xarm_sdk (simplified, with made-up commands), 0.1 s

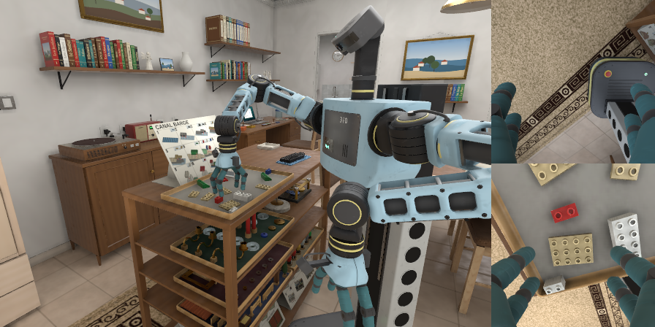R 421 -167 72, 0 1 -100, -88 -47 0, 75, tips 19 -46 131, 19 46 131, -19 46 131, -19 -46 131. L 283 343 -1, 0 0 -100, 0 -100 0, 112, tips 19 66 131, 19 -66 131, -19 -66 131, -19 66 131. Base. Camera 544 734 421, -19 -94 -27, -98 20 -2
right.set_servo_cartesian([421.0, -167.5, 72.0, -179.9, 0.4, -62.0])
right.set_gripper_position(574)
right.move_thumb(18.7, -46.1, 131.2)
right.move_index(18.6, 45.6, 131.3)
right.move_middle(-18.6, 45.8, 131.3)
right.move_ring(-18.6, -45.6, 131.4)
left.set_servo_cartesian([283.3, 342.6, -1.2, -179.9, 0.0, 0.0])
left.set_gripper_position(850)
left.move_thumb(18.5, 66.1, 131.0)
left.move_index(18.6, -66.1, 131.0)
left.move_middle(-18.6, -66.1, 131.0)
left.move_ring(-18.6, 66.1, 131.0)
base.move(0.0, 0.0, 0.0)

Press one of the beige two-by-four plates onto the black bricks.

right.set_servo_cartesian([421.0, -165.7, 69.3, -179.8, 0.5, -56.5])
right.set_gripper_position(579)
right.move_thumb(18.7, -46.3, 131.2)
right.move_index(18.6, 45.3, 131.3)
right.move_middle(-18.6, 45.7, 131.2)
right.move_ring(-18.6, -45.9, 131.4)
left.set_servo_cartesian([283.2, 342.6, -1.2, -179.9, 0.0, 0.0])
